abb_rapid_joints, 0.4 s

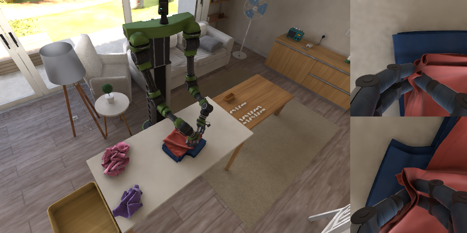R joints -8 27 72 31 -70 131, 667 -101 872, 1 6 -100, -59 -80 -5, 0, tips 0 -1 144, 12 14 145, -12 13 146. L joints -11 10 91 41 -69 107, 603 28 869, 29 -8 -95, 24 -96 16, 0, tips 0 16 143, 12 0 145, -12 1 146. Torso joints 656. Base. Camera 1282 -689 2140, -56 36 -75, 50 87 5
T_ROB_R: MoveAbsJ [-7.6,26.6,71.9,31.4,-69.9,130.9], vmax, fine, tool0;
T_ROB_R: g_MoveTo 0.0;
T_ROB_R: Set_thumb [0.0,-1.4,143.6];
T_ROB_R: Set_index [11.5,14.3,145.1];
T_ROB_R: Set_middle [-11.5,13.3,145.7];
T_ROB_L: MoveAbsJ [-10.9,10.4,91.0,41.0,-68.5,106.7], vmax, fine, tool0;
T_ROB_L: g_MoveTo 0.0;
T_ROB_L: Set_thumb [0.0,15.8,143.3];
T_ROB_L: Set_index [11.5,-0.2,145.3];
T_ROB_L: Set_middle [-11.5,1.4,145.6];
Set_torso [656.3];
Set_base [0.0,0.0,0.0];

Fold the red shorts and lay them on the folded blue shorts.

T_ROB_R: MoveAbsJ [-7.7,28.2,67.5,31.5,-68.2,129.3], vmax, fine, tool0;
T_ROB_R: g_MoveTo 0.2;
T_ROB_R: Set_thumb [0.0,25.3,123.6];
T_ROB_R: Set_index [11.5,-8.6,134.4];
T_ROB_R: Set_middle [-11.5,-10.1,134.2];
T_ROB_L: MoveAbsJ [-10.5,11.5,87.5,41.3,-67.5,105.9], vmax, fine, tool0;
T_ROB_L: Set_thumb [0.0,-12.3,128.3];
T_ROB_L: Set_index [11.5,21.5,131.6];
T_ROB_L: Set_middle [-11.5,24.7,130.3];
Set_base [-0.1,0.1,0.0];
